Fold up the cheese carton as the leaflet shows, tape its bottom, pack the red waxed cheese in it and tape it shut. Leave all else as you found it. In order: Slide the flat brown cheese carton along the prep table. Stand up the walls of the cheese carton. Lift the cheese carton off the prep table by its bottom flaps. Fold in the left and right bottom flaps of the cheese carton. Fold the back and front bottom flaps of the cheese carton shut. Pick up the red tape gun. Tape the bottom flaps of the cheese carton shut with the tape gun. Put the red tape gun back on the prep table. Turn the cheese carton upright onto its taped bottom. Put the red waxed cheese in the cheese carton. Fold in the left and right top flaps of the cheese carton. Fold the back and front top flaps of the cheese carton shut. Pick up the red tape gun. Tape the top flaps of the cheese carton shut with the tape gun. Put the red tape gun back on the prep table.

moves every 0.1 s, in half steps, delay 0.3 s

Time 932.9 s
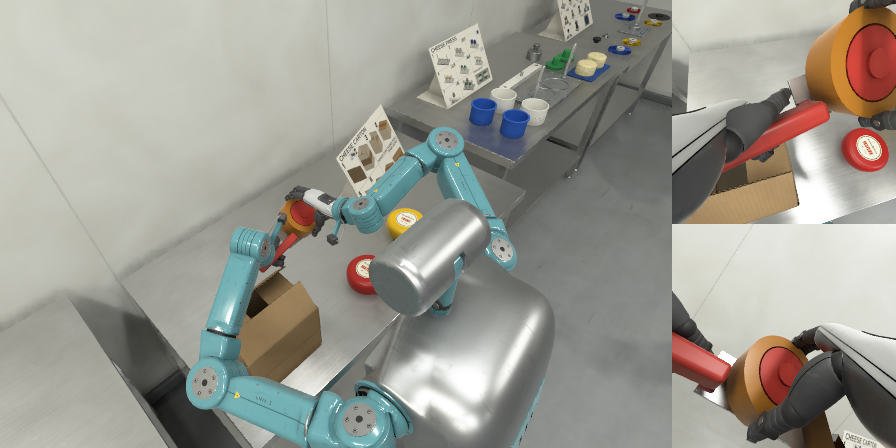C544 R470697457452583529443445561096t516492623i521611621m504607626e561661477 L463712429565574516568452445000t564404579i522449585m505454573e435698343

Li500503494
L501502503i500503494
Li500503494m500500493
Li500503494
Li500503494
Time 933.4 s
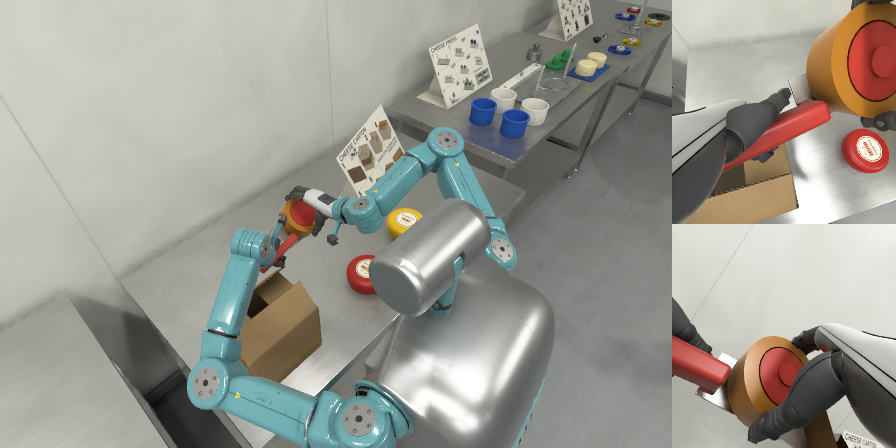C544 R470697457452583530443445561096t515492623i521611621m504608625e561661477 L463714430565574517568452445000t564404579i522452582m505454572e435699343

Li500502493m500500493
Li500502493
Li500502493
R499500497t500526502i498478505m502482501
Rt500509502i499493503m501494501 Li500502493
Rt500499500i500501500m500501500
Rt500499500i500501499m500501499
R501498498t501500500i500500499m500502499 Li500502493
Rt501499500i500502498m500502498
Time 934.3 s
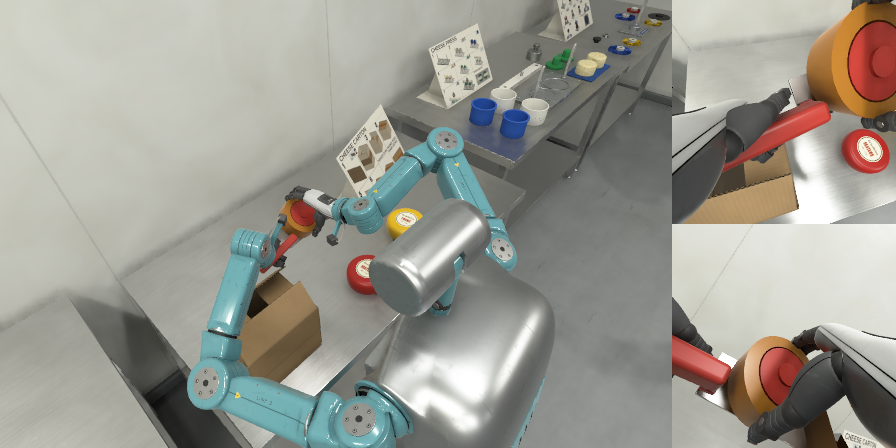C544 R470697457452583529443445561096t515490623i521612620m504608625e561661477 L463714430565574517568452445000t564404579i522455580m505455572e435699343

Rt501495499i500506496m500505497
Rt500488495i500512492m501510493 Lm500500493
Rt500484491i500515489m501513490
Rt500485490m501511491
Rm500506495
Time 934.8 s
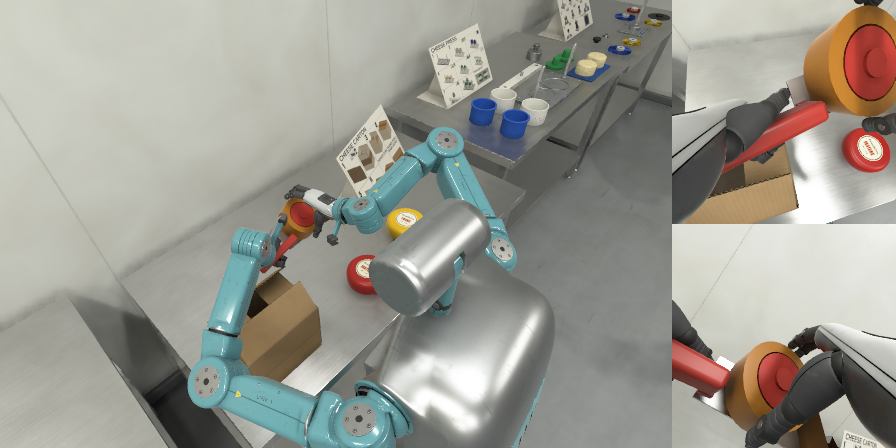C544 R470697457452583529443445561096t515485622i521616617m503613623e561661477 L463714430565574516568452445000t564404579i521455580m505455571e435699343

Rt499496496 Li501502493
Rt500499499i500500501
Ri500498502
R502496497i500496503 Li500502493
R512478491i500495504
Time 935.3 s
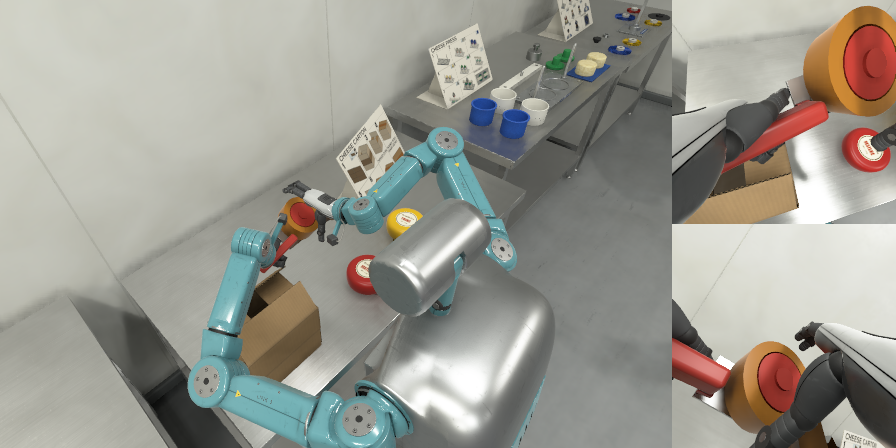C544 R470697457452583529443445561096t515469612i521629607m504625613e561661477 L463714430565574516568452445000t564404579i522456580m504455571e435699344

R525458487
R535448496
R541446514e556480501
R543458545e576500510
R542468573e590518514
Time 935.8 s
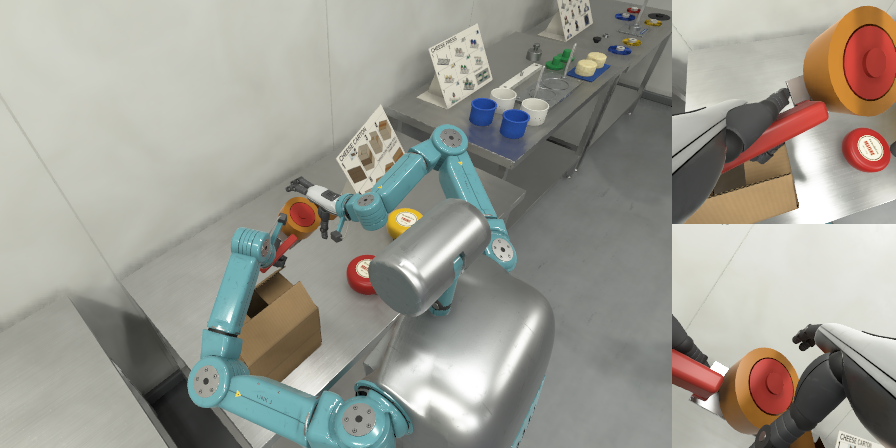C544 R473691456452583529443445561096t515469612i521624612m504625613e563659477 L463714430565574516568452445000t564404579i522456579m504455571e435699344

R541476589e593532513
R540474591e589534508 L496494495503500502500
R541476589e579534502 L470486472505506515500
R535480576 L440474449508512526500
R512502515500496496500 L423466434509514531500
